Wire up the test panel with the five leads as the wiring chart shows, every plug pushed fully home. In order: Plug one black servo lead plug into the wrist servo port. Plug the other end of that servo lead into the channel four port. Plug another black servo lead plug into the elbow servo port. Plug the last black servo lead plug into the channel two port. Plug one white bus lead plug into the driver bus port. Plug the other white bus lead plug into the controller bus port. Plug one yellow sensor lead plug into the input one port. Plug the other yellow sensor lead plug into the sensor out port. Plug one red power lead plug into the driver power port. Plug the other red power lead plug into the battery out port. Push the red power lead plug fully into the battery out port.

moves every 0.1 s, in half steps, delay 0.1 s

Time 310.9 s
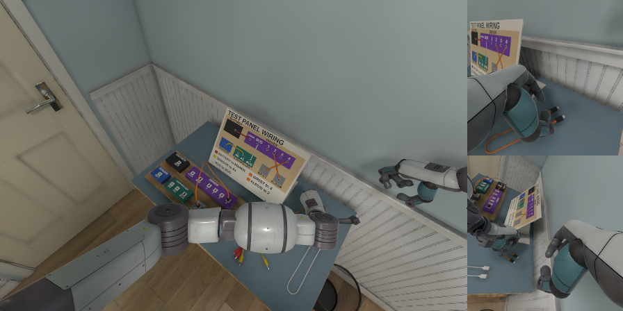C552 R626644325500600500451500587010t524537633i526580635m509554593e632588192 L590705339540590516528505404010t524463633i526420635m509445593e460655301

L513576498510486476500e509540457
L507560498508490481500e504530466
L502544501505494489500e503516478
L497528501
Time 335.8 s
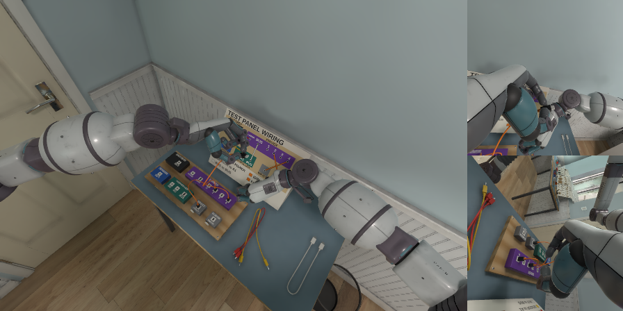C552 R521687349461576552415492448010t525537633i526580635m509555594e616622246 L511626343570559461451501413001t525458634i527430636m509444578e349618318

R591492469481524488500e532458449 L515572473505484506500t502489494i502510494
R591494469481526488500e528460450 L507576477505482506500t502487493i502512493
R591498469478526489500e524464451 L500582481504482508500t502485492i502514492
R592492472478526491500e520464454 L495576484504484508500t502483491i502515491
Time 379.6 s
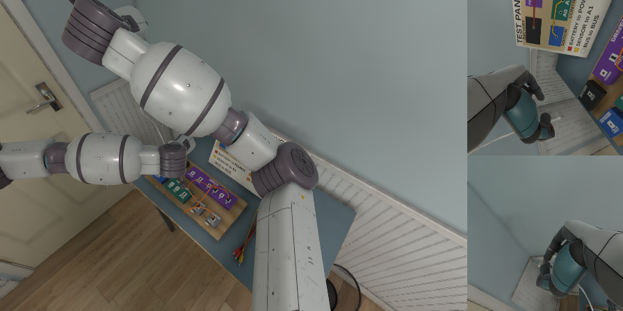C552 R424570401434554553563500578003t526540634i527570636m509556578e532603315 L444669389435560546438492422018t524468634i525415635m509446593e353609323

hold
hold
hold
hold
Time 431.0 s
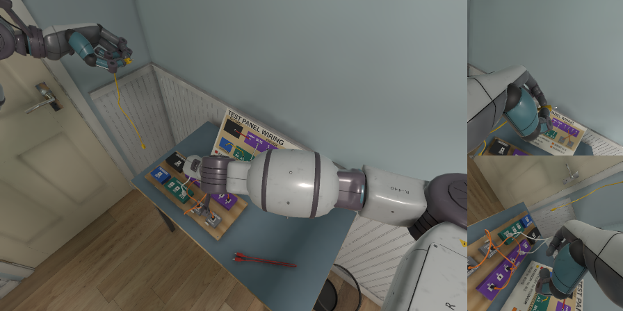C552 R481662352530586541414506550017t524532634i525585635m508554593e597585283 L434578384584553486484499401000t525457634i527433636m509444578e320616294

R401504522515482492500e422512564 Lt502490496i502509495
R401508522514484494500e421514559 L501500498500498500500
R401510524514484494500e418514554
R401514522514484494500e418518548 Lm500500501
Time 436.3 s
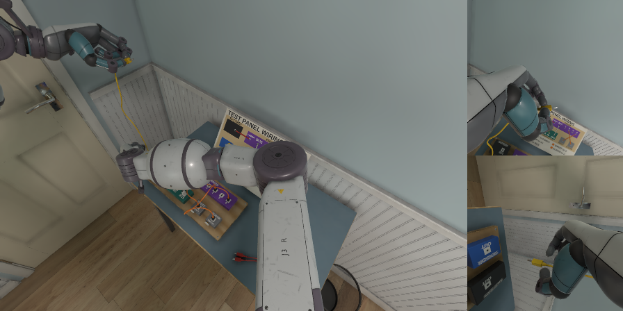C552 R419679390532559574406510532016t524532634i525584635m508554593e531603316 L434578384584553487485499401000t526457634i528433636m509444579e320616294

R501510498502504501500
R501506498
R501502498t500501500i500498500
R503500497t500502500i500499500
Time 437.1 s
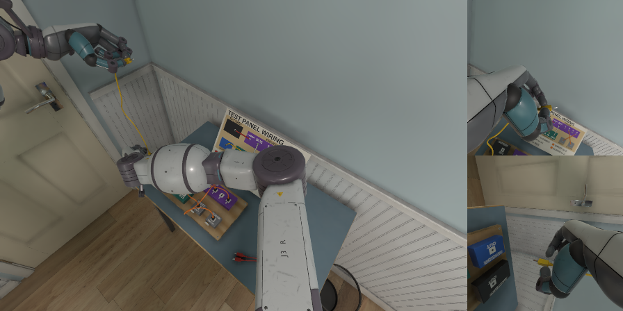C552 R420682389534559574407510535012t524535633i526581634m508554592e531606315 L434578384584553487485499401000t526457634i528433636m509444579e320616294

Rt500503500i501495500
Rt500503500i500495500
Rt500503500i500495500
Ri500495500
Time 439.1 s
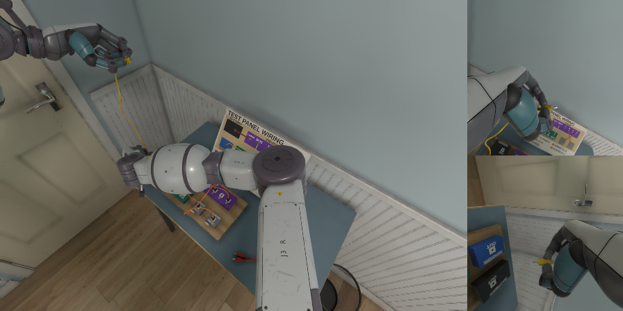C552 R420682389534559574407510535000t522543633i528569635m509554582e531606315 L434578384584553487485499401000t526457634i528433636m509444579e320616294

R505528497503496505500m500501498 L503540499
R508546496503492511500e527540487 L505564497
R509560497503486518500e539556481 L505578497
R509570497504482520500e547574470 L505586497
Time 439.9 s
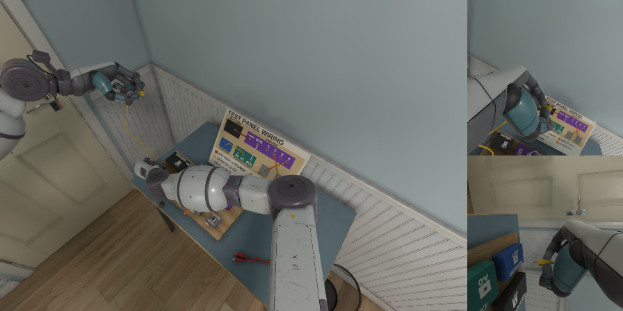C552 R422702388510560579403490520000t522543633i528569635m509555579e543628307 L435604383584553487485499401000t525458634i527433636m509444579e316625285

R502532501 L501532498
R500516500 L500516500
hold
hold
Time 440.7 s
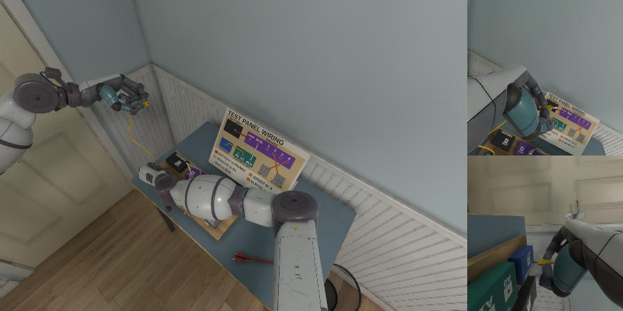C552 R422709387504560580403485516000t522543633i528569635m509555579e545636302 L436612383584553487485499401000t525458634i527433636m509444579e316627283

R497506503
R498508499
R501506498
R500504500
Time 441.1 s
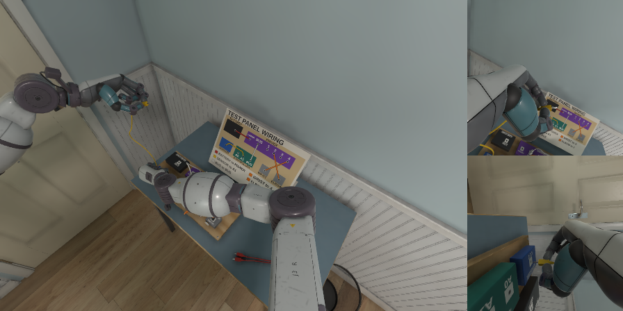C552 R421711388505562578402487517000t522543633i528569635m509555579e543634304 L436612383584553487485499401000t525458634i527433636m509444579e316627283

R500508500
R498510499
R500510500
R500510500
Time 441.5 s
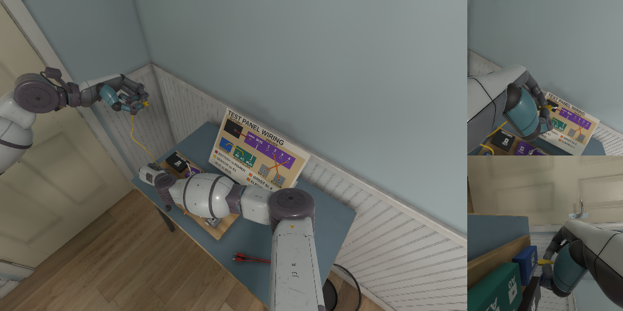C552 R421712388505562578402487516000t522543633i528569635m509555579e543635303 L436612383584553487485499401000t525458634i527433636m509444579e316627283

R502510501
R502512501
R502514501
R501514503e496502501
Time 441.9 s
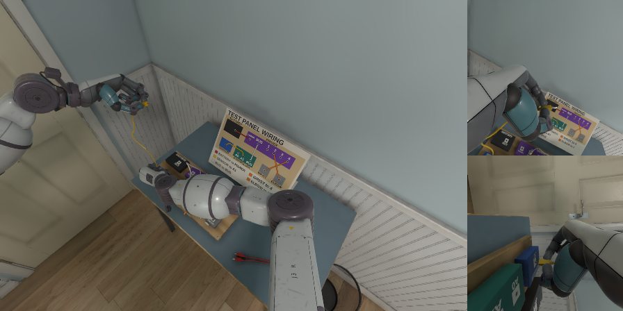C552 R421713388505562578402487516000t522544633i528569635m509555579e542637303 L436612382584553487485499401000t525458634i527433636m509444579e316627283

R501514503
R503516503
R503520503
R503520503
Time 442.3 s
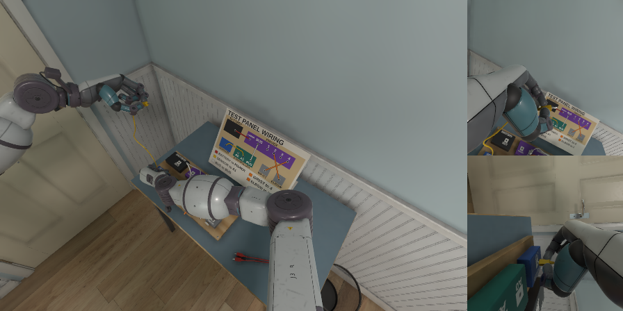C552 R421714388505562578402487516000t521544632i528569635m509555579e541637303 L436612382584553487485499401000t525458634i527433636m509444579e316627283

R503516503
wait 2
R501510503500500500500
R499508502t504514494i502486492
R499506502t502505498i501495498
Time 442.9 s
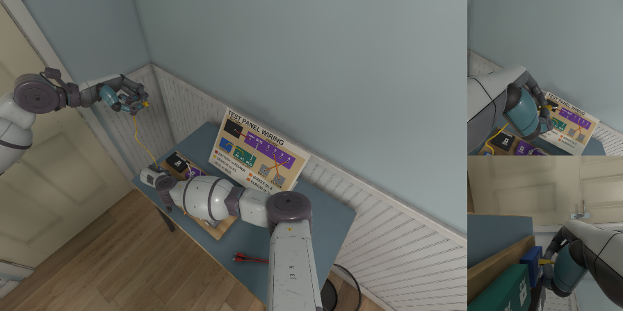C552 R421715388504562578402486516000t521544632i528569635m509555579e541638303 L436612382584553487485499401000t525458634i527433636m509444579e316627283

R497504501t499500500i499500500
Rt499499500i497501500
R499504502500500500500i499501500
Rt501500500i500501500
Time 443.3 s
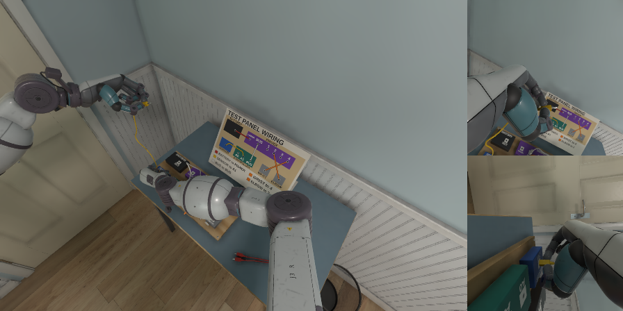C552 R421715388504562578402487516000t520542633i528570636m509555579e541638303 L436612383584553487485499401000t525458634i527433636m509444579e316627283

Rt501498500i500503500
R500500500t502493501i499509499m500499504
Rt503491502i498510499m500498508
Rt503494500i499507499m500499511
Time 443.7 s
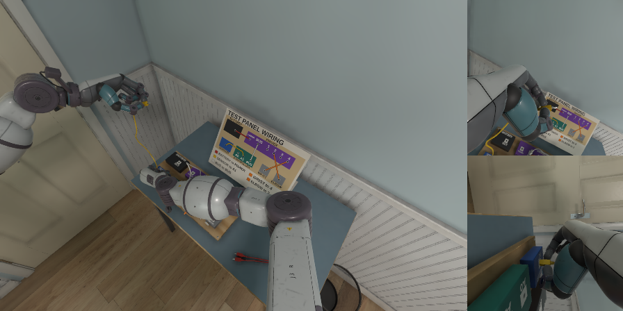C552 R421716388504562578402486516005t521539633i527574636m509555579e541638303 L436612383584553487485499401000t525458634i527433636m509444579e316627283

R501496498t502500499i499502500
R500476487t501503499m500501507
R499452475m500501505
R502432459e530452511
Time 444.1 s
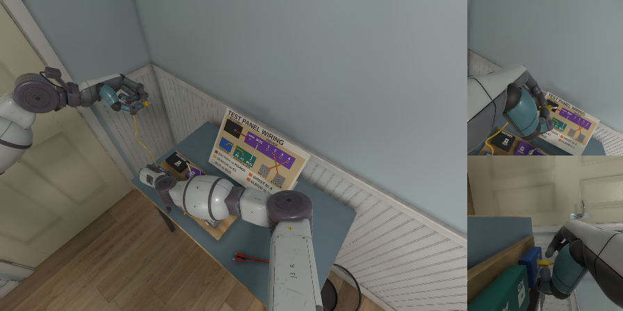C552 R421713387504562578402486516012t524535633i526580635m509554591e542637303 L436612383584553487485499401000t525458634i527433636m509444579e316627283

R508426442498500499500m500500501e538446512 L503502499
R521430433494506500500e544448505 L518514495
R537442428487512500500m500500499 L537530495501498503500
R555452429485514500500 L552538493503496505500
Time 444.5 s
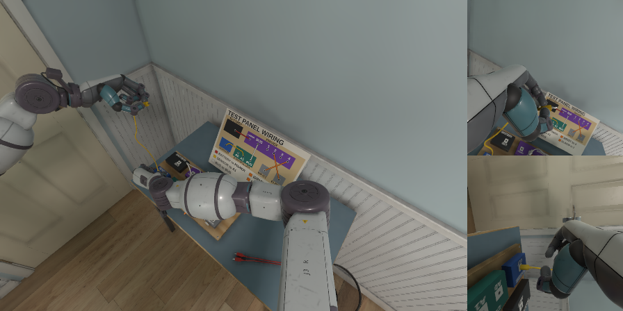C552 R423698375505564577403486518010t524536633i526580635m509554594e551626305 L437613382584553487485499401000t525458634i527433636m509444579e316628283

R567464431485512500500e565466485 L561548494502494507500
R578474438485512502500e570470478 L560554495502494507500
R584478444485514502500e574474471 L556558496501494509500
R589484448485514502500e576476465 L546564500501494509500
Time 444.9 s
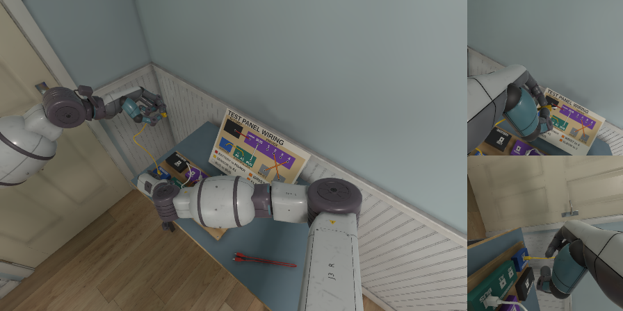C552 R437689360511571569405488528010t524536633i526580635m509554593e565619301 L449623381582557491489501401000t525458634i527433636m509444579e322633286

R592488453485514502500e575478460 L538568505502494507500
R593492457485514502500e577478455 L531572509502494507500
R589494463487514502500e571478453 L524568510500494506500
R557498478 L512542508501496504500
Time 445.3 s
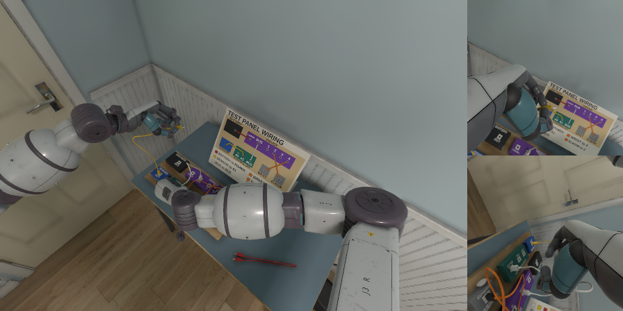C552 R457686349516578560408489538010t524536633i526580635m509554593e582614292 L458638382579561495493501400000t525458634i527433636m509444579e328641288

R519502491 L503516503
Lt501490495
R497502501
hold
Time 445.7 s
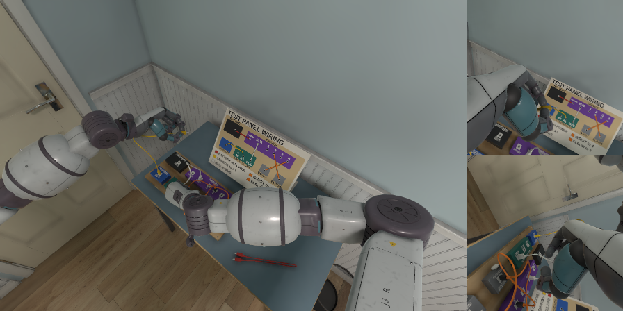C552 R464686346517580557410490542010t524536633i526580635m509554593e588613287 L459644383578563496494501400000t525458634i527433636m509444579e330644288

hold
L503498499
R502500501 L503500499
R502500501
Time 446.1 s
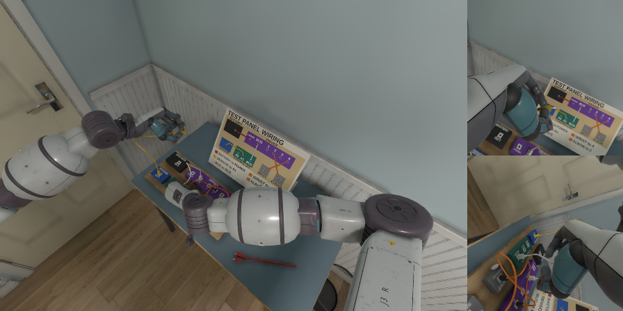C552 R464686346518580557410490542010t524536633i526580635m509554593e588613288 L459644383578563496494501400000t525458634i527433636m509444579e330644288

L500500500
hold
hold
hold
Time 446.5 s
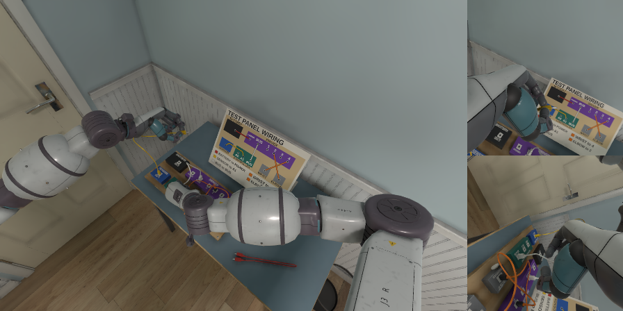C552 R464686346518580557410490542010t524536633i526580635m509554593e588612287 L460643383578563496494501400000t525458634i527433636m509444579e330644288

R542498486493506502500 L504534508501498503500
R584498472489512503500e565478445 L505566516500496506500e513520498
R602496467488512505500e578472432 L507578517500494508500t501489495i502510495e516524496
R604496469486512504500e576470425 L504574520502494507500t501487493i502512493e516526495
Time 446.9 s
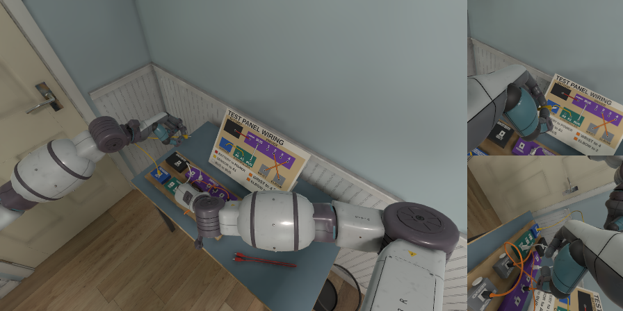C552 R476686342520583552412491547010t524536633i526580635m509554593e595611282 L460653386576565498496501400000t525458634i527433636m509444579e331646288

R603498471486514504500e570470421 L500580521502494507500t502485492i503513492e517528493
R600496474487514507500e567466418 L493576523502492507500t501487493i502512493
R601496477486512506500 L491576522500494508500t502485492i503513492
R603498477486512504500 L493576523500494508500t502483492i503515491
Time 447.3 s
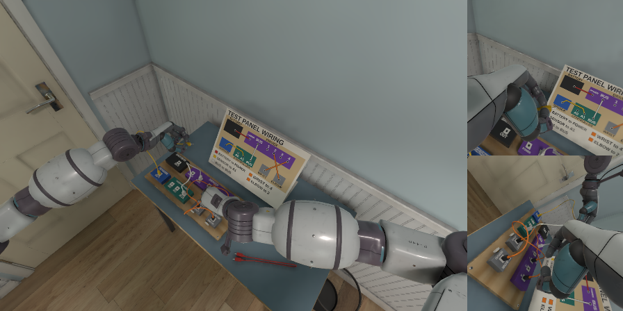C552 R498685335520589542418492556010t524536633i526580635m509554593e611604264 L459670390572569502500502400000t525457634i527433636m509444579e335651287

R604496482488514505500 L492572525502494507500t503481490i504517489
R606496482487514507500e546462412 L491576522501494509500t503480489i504518488
R605494484487514507500e539458414 L489574524501492509500
R605490486487512507500 L489574524500492506500
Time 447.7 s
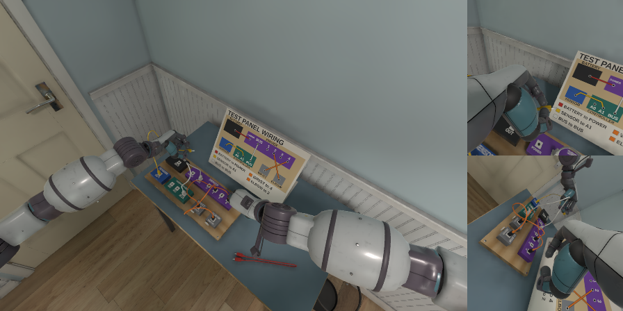C552 R521684330519593532424494565010t524536633i526580635m509554593e623597244 L457686396568573504504502400000t525457634i527433636m509444579e339657286

R604490488487512509500 L489576524500494506500
R605488491487514509500 L489576524501494509500e521520498
R604484495487514507500 L489572522501494509500
R604480496487512507500 L488566519500494506500
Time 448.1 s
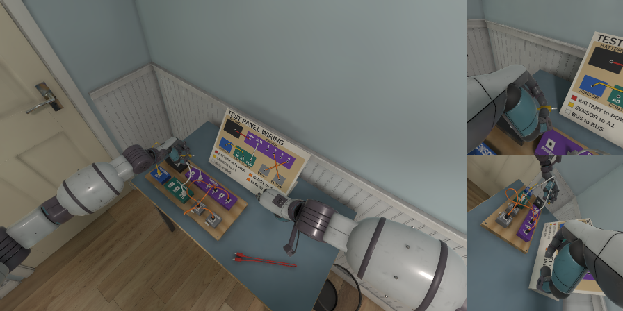C552 R544682327516596521431496572010t524536633i526580635m509554593e629590225 L454703401563577508508503400000t524457634i527433636m509444579e344661285

R603474498487512509500 L492554512501496504500
R600464502489514509500 L496536507501496503500t503482490i504517489
R593452504489514509500 L499518504t502483491i503516490
R584440507489514509500e504482459 Lt502487494i503512493m500500499
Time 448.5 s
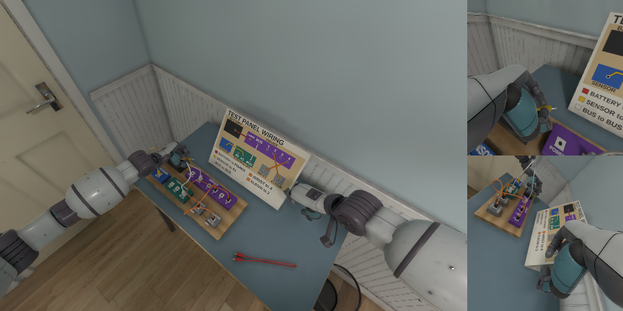C552 R566675326511599512439497579010t524536633i526580635m509554593e632586209 L453713404561578509511503401000t524457634i527433636m509444579e348665284

R568424511489514509500 L500500500t502490495i502509495
R551410510489514509500 L498500499499500502500
R531404508491512510500
R515414505491510508500
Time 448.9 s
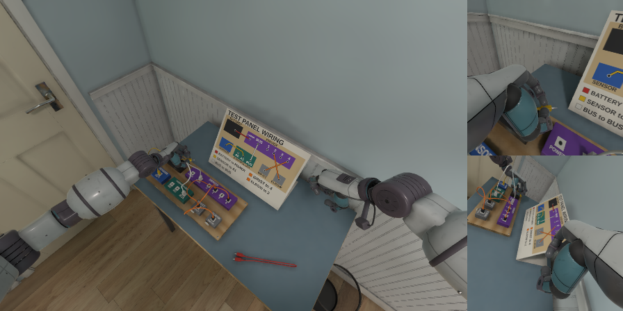C552 R579658328504600504447499585010t524536633i526580635m509554593e632583201 L453713404561579510511503401000t525457634i529433636m509444578e348666284

R506432502494508505500
R501450503495504503500
R501474503497502501500
hold
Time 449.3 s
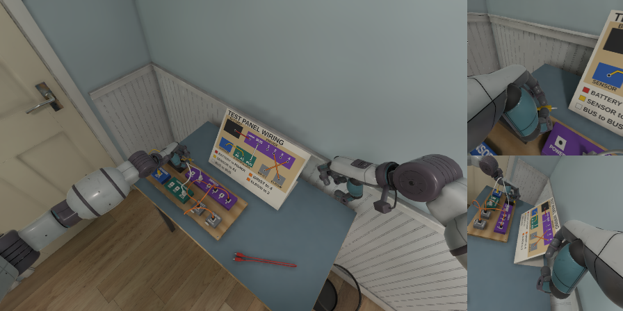C552 R580645328500600500451500587010t524536633i526580635m509554593e632582200 L453713404561579509511503401000t525457634i528433636m509444578e348666284

R500500500
hold
L500500500
hold
R498502499 L499502502
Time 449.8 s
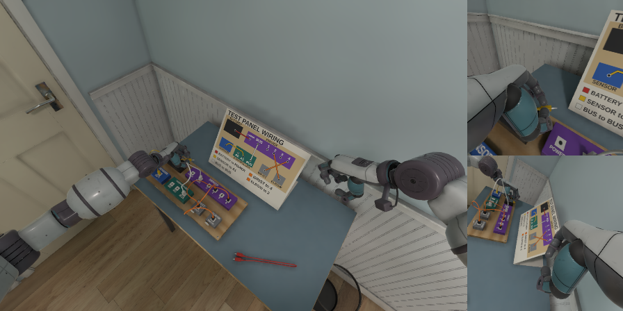C552 R580644328500600500451500587010t524536633i526580635m509554593e632581200 L453713404561579509511503401000t525457634i528433636m509444578e348666284

hold
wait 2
L498500499
L498506499t501492496i500507496m500500501e499494497
L498514499503500499500t502494497i500505497
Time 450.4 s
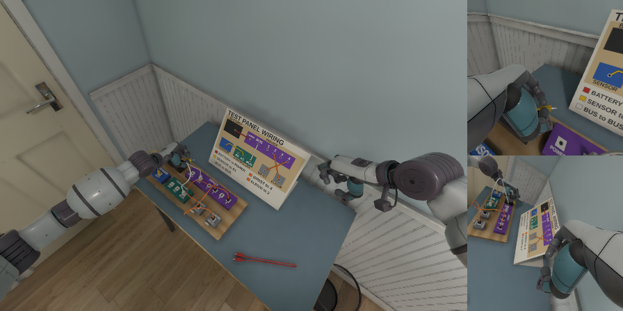C552 R580644328500600500451500587010t524536633i526580635m509554593e632581200 L453714404561579509511503401000t525457634i528433636m509444578e348666284

L500518500t501495498i500504498
L503524499t501496498m500500501
L504514501i501503499m500501502
L502510501t500497499m500501504
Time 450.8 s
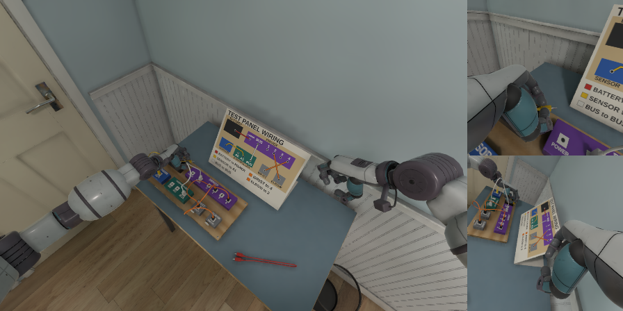C552 R580645328501600500451500587010t524536633i526580635m509554593e632581200 L453717404561578510511504401000t525458634i527432636m509444579e349667284

L503512499m500501504
L502512501m500501504
L502512501500500500500i500503498
R499500502
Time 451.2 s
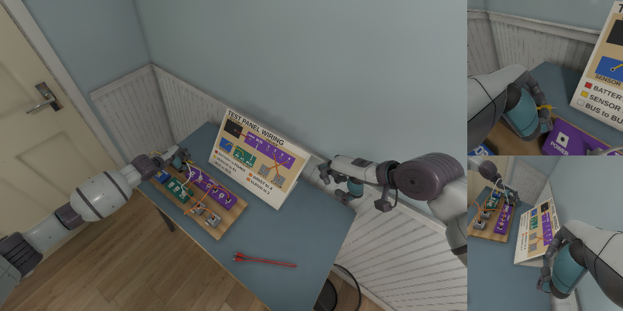C552 R580644328501600500451500587010t524536633i526580635m509554593e632581200 L453719404561578510511504401000t525458633i528432636m509445583e350668283

hold
hold
hold
L500502500
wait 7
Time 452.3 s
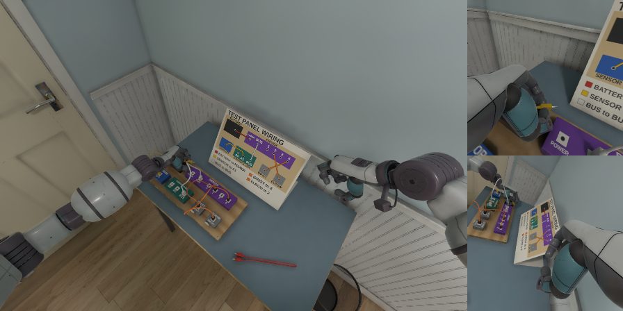C552 R580644328500600500451500587010t524536633i526580635m509554593e632581200 L453719404561578510511505401000t525458634i527432636m509446584e350668283

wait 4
Lt500495498i501505498m500500502
Lt500489496i502511495m500500501
Lt501483492i503516491m500499499
L500500500500502500500t502480490i504519488m500499497
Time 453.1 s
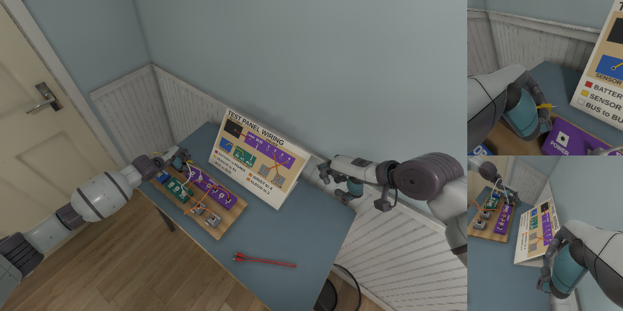C552 R580644328500600500451500587010t524536633i526580635m509554593e632581200 L453719404561578510511505401000t524457633i527433636m509446585e350668283

L498486499501504503500m500500496
L496470501501508504500m500500496
L494460500500516508500t503480489i504519488m500499497
L494460498500526515500t503482491i503517490m500499498
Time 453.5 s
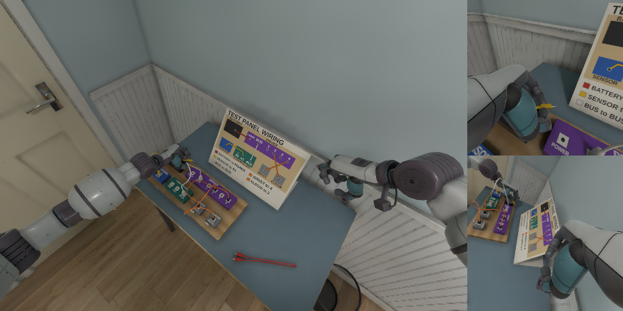C552 R580644328500600500451500587010t524536633i526580635m509554593e632581200 L453716404559580508506505400000t523456633i528433636m509445580e348665285

L492462498501532517500t503480489i504519488
L492462498502534520500
L490462497504534520500
L490462497505532518500
